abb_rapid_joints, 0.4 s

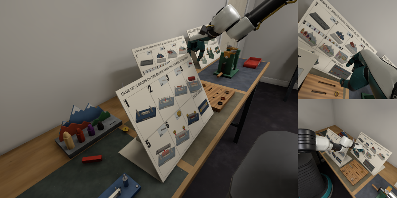R joints -28 135 115 40 -27 98, 552 -363 1099, 14 -12 -98, 98 -11 15, 24, tips 15 20 125, 14 75 126, 7 43 74, -10 40 66, -21 39 59. Torso joints 361. Base. Camera 122 333 1345, 64 -57 -52, -69 -73 -4
MoveAbsJ [-28.3,134.7,114.6,40.1,-26.8,97.7], vmax, fine, tool0;
g_MoveTo 23.9;
Set_thumb [14.7,20.2,124.8];
Set_index [14.5,75.0,126.4];
Set_middle [6.6,43.1,74.0];
Set_ring [-9.9,40.3,66.1];
Set_little [-21.1,39.0,59.4];
Set_torso [361.0];
Set_base [0.0,0.0,0.0];

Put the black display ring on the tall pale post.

g_MoveTo 71.8;
Set_thumb [14.7,-12.0,122.8];
Set_index [15.2,105.1,123.8];
Set_middle [6.6,43.2,74.1];
Set_little [-20.9,39.1,58.6];
